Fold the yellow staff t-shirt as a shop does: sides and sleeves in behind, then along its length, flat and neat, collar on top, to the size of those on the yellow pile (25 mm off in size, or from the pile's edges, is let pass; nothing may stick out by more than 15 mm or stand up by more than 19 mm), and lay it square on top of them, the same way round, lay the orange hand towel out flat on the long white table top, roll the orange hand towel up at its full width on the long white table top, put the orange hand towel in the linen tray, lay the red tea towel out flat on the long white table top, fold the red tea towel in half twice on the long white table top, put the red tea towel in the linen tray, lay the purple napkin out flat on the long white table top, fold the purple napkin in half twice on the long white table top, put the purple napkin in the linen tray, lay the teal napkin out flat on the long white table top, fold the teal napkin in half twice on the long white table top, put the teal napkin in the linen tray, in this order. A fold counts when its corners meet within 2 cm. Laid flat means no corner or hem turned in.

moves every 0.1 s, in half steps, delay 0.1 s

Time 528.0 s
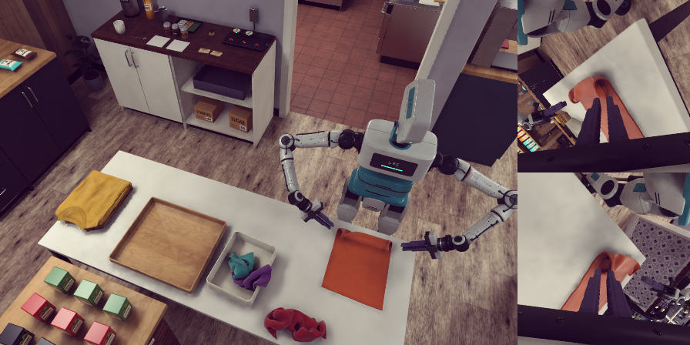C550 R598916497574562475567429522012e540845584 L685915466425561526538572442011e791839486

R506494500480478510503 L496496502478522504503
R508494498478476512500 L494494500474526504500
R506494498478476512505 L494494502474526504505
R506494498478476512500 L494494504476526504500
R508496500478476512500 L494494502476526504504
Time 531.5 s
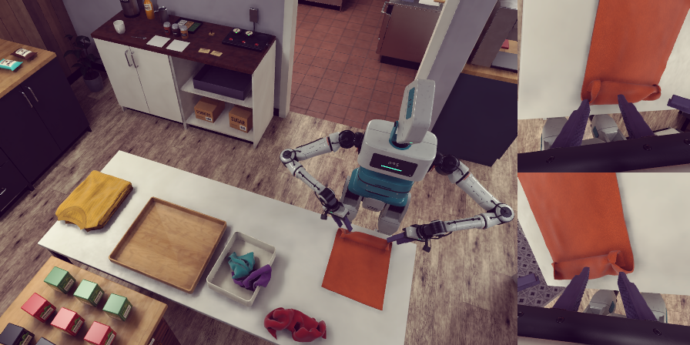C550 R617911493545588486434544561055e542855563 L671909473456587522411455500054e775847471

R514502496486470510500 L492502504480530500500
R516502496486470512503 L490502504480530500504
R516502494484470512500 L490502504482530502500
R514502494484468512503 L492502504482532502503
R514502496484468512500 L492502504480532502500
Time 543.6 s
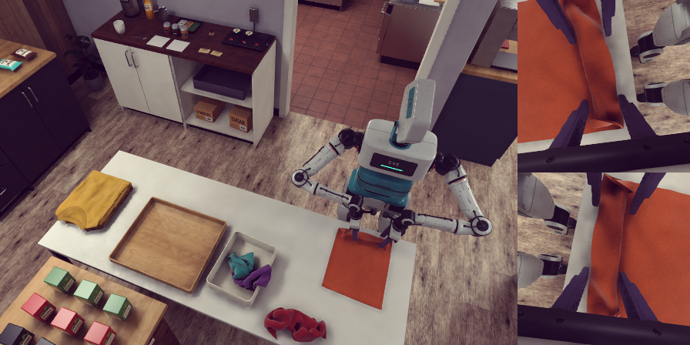C550 R632924492519598491471497404056e554859535 L664923481479598506541503591056e750851458

R490456500494490504500 L502454496494518500500
R492454500494490504500 L504454496494518500500
R490460496494486506504 L500460494490518500500
R486470490488480512500 L498472486482520498500e486474486
R484478486484478516500 L494478480476522498500
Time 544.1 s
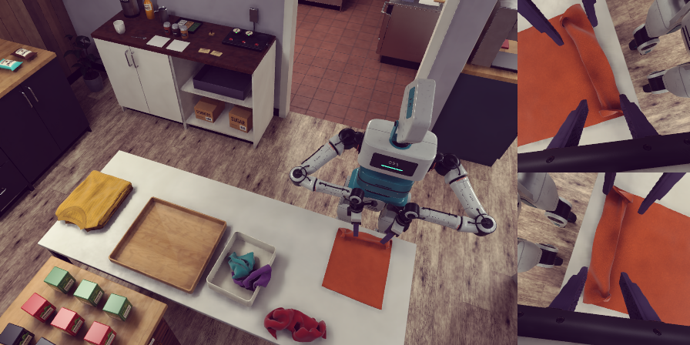C550 R628913491514598486485488402061e552853533 L665912479480598500556512582060e749844456

R484480484484478518500 L494480476476524498500
R486478484484476518504e504474480 L494478476476524496503
R486478484484476520500 L496480478476522496500
R484478484484478518505 L496478478474522498505
R484478484484478518500 L494478480474522498500
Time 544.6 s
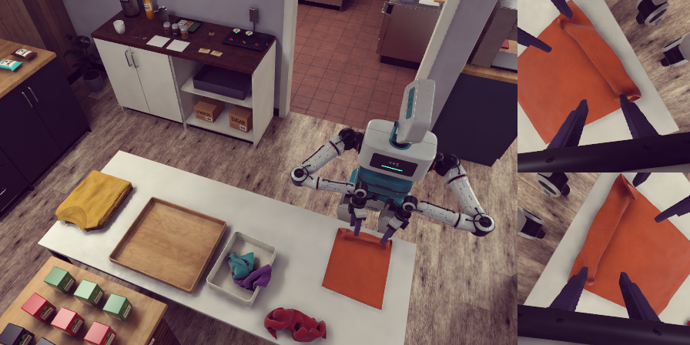C550 R624907486501596473510473404066e552847529 L663906473479596481573528563066e744839453

R486478482482478518500 L492478480476522496500
R486478484484478518500 L492478478476522496500
R486476484484476518503 L494476478476524498503
R486476484484476520500 L494476480476524498500
R486476484482478520500 L494476480474522496500
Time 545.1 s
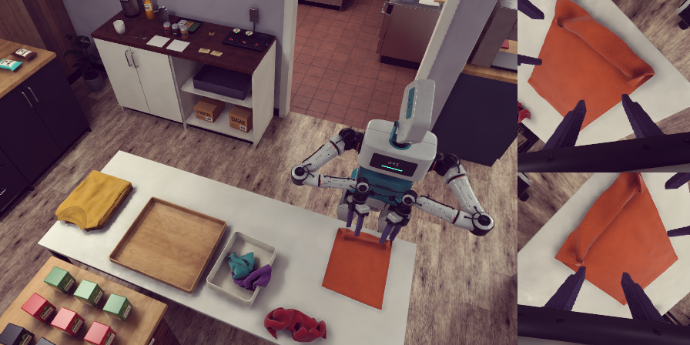C550 R620901482492590457537463415068e552842527 L661899467475590464585538537068e741834452

R488478482482478518500 L492476480474522496500
R486480480484478520503 L492478478474520494500
R486482478486482526500 L492482474472518490500
R486484474487486530500 L490486472470516489503
R488486472485486530500 L490486472468514489500
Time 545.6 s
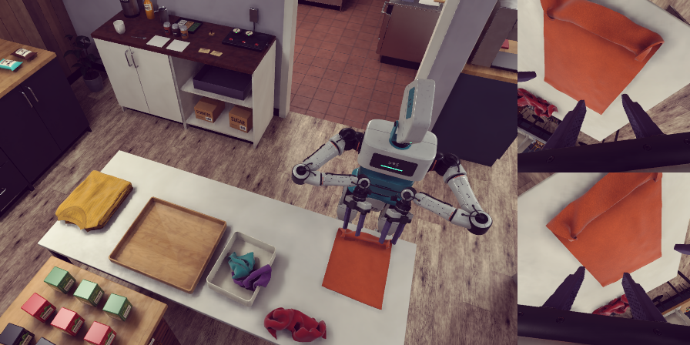C550 R616895476482580442560462429071e554838523 L659894460473580446592538510068e734830450

R488484474485486530500 L490486472468514489504
R488484476485486530500 L490484472468514487500
R486484474485486532503 L492484472468514487500
R486484474485486532500 L492484474468514487500
R488482474487484530500 L490484474468514489500
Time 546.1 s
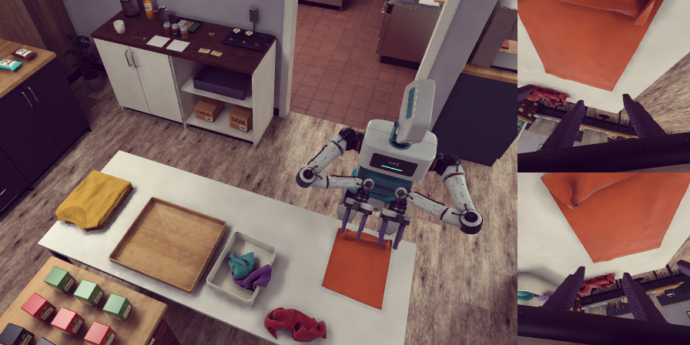C550 R612891469470563428579474444074e559835517 L656890453473563428596526487072e724827450

R490484474487484530500 L490484474468514489505
R490484474485486530500 L490484474470514487503
R490484474485486530500 L488482474470514487500
R490482474485486530500 L488482476468516487500e468480505
R490482476485486530505 L488484476468516489500e470480505
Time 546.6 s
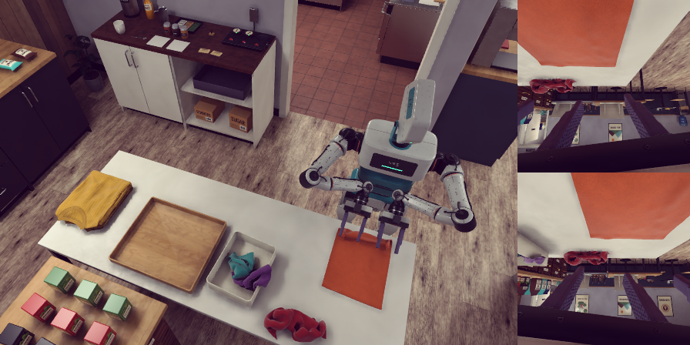C550 R609886461465542416591492459074e563831513 L653885446468543416594508468075e715823451

R494486482488488524500 L490488482476510490500
L496494492
R500498498
R500500500 L502500500500500500500
L500500500500500500504
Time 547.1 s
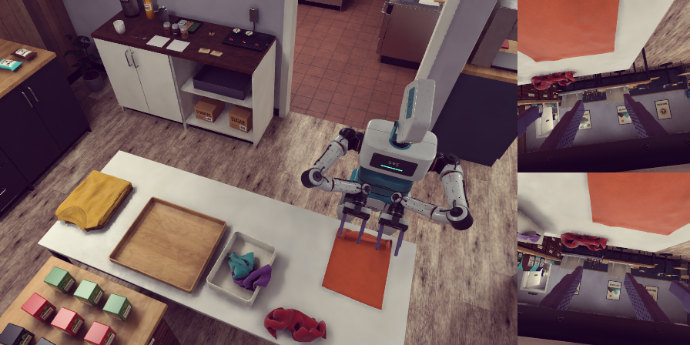C550 R608884459466534412593500464079e564829511 L652883444465535413593500463075e712821451

hold
L500500500
R500500500500500500503
L500500500500500500497
L500500500
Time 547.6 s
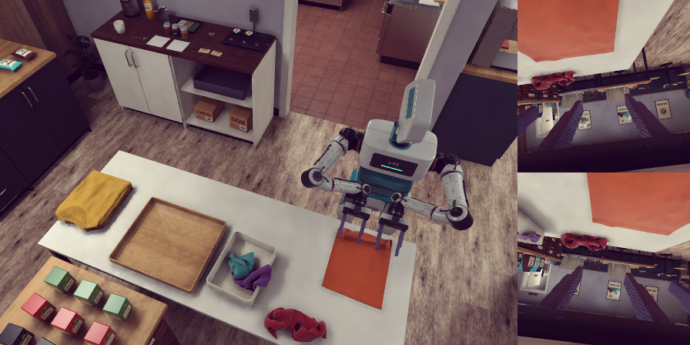C550 R608884459466534413593500464082e564829511 L651883443466535413593500463079e712821451

R500500500500500500495 B496500500
B484500500
B469500500
B455500500
B448500500
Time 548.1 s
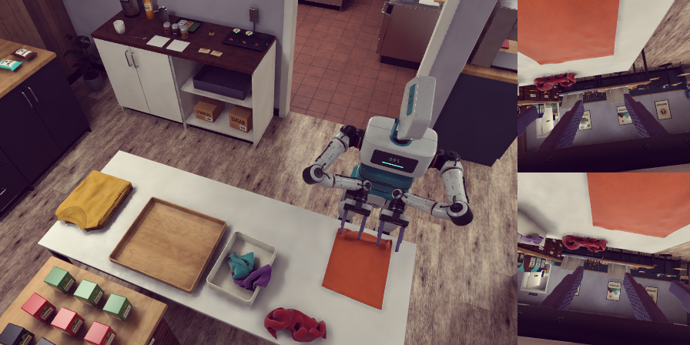C550 R613884470466534413593500464077e569829523 L656883455466535413593500463077e716821462

B447500500
B453500499
B465500499
B480500500
hold
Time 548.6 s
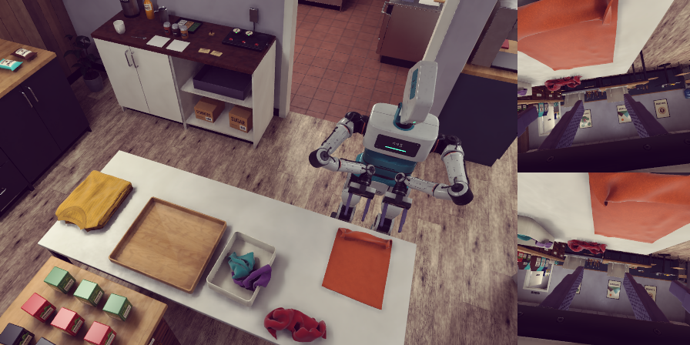C550 R621884492466534412593500464077e577829544 L664883476465534413593500463077e724821483

hold
hold
hold
hold
hold
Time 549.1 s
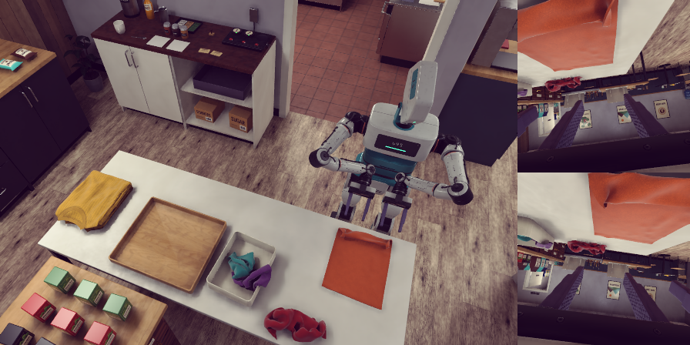C550 R620884491466534413593500464077e577829543 L664883475466535413593500463077e724821483

hold
R500502500 L500502500
R500512500e500512500 L500512500e500512500
R500528500e500528500 L500528500e500528500
R500542500e500540500 L500542500e500540500
R500550500e502548500 L500550500e498548500
